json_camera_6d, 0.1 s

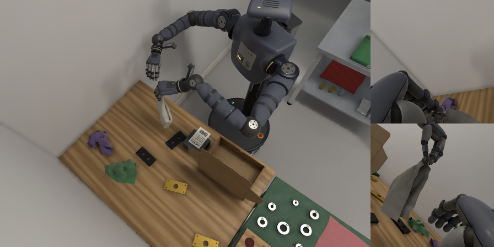R -168 -273 1448, -4 92 40, -12 39 -91, 50, tips 15 14 125, 21 79 125, 4 80 125, -12 80 121, -27 82 109. L -125 -149 1246, -40 38 84, 92 23 33, 0, tips 14 -38 125, 23 -52 126, 3 -51 126, -13 -47 122, -28 -49 110. Base. Camera 1386, -5 -44 -89
{"right": {"position": [-0.168, -0.273, 1.448], "rotation": [0.992, 0.087, -0.094, -0.121, 0.391, -0.913], "gripper": 0.050, "thumb": [0.015, 0.014, 0.125], "index": [0.021, 0.079, 0.125], "middle": [0.004, 0.080, 0.125], "ring": [-0.012, 0.080, 0.121], "little": [-0.027, 0.082, 0.109]}, "left": {"position": [-0.125, -0.149, 1.246], "rotation": [0.069, -0.896, 0.438, 0.916, 0.231, 0.328], "gripper": 0.000, "thumb": [0.014, -0.038, 0.125], "index": [0.023, -0.052, 0.126], "middle": [0.003, -0.051, 0.126], "ring": [-0.013, -0.047, 0.122], "little": [-0.028, -0.049, 0.110]}, "base": [0.000, 0.000, 0.000]}

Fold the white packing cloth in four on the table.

{"right": {"position": [-0.163, -0.274, 1.443], "rotation": [0.994, 0.070, -0.089, -0.108, 0.360, -0.927], "gripper": 0.050, "thumb": [0.015, 0.014, 0.124], "index": [0.021, 0.080, 0.125], "middle": [0.004, 0.080, 0.125], "ring": [-0.012, 0.080, 0.121], "little": [-0.027, 0.081, 0.109]}, "left": {"position": [-0.132, -0.161, 1.219], "rotation": [0.033, -0.898, 0.438, 0.891, 0.225, 0.394], "gripper": 0.000, "thumb": [0.019, -0.071, 0.110], "index": [0.019, -0.034, 0.118], "middle": [0.005, -0.041, 0.121], "ring": [-0.013, -0.047, 0.122], "little": [-0.028, -0.049, 0.110]}, "base": [0.000, 0.000, 0.000]}
